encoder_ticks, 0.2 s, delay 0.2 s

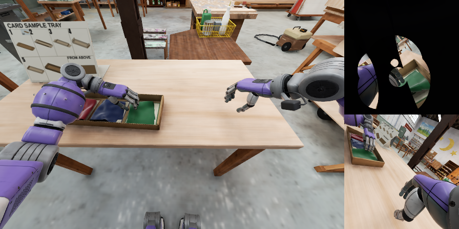R joints 95 77 -70 123 76 -46 13, 485 -221 952, 11 8 -99, 81 58 14, 40, tips 15 20 124, 21 74 125, 4 75 125, -13 75 122. L joints 64 36 -13 78 97 -96 -74, 509 204 888, 0 -35 -94, 1 94 -35, 30, tips 15 -24 124, 21 -70 125, 4 -69 125, -13 -70 121. Torso joints 401. Base. Camera 172 3 1274, 62 3 -79, 4 -100 0
3132,2927,1249,3445,2907,1525,2191,40,15,20,124,21,74,125,4,75,125,-13,75,122,2772,2458,1895,2935,3154,951,1211,30,15,-24,124,21,-70,125,4,-69,125,-13,-70,121,401,0,0,2048

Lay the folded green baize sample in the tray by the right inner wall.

3132,2927,1249,3445,2907,1525,2191,40,15,20,124,21,75,125,4,75,125,-13,75,122,2772,2500,1902,3007,3123,965,1301,30,15,-24,124,21,-69,125,4,-69,125,-13,-70,122,401,0,0,2048
